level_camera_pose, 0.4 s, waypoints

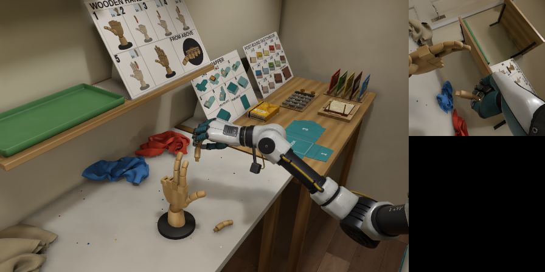R -10 548 892, -60 63 49, -77 -62 -14, 10, tips 16 37 122, 22 62 125, 3 62 124, -12 58 121, -28 61 109. Base. Camera 761, 0 50 87, 100 0 0
R498637473440563549423438486010t500500500i500500500m500500500r500500500l500500500 B500500500

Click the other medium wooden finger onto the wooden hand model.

R484619463422529556440439448000t499522491i498483494m501493497r500499500
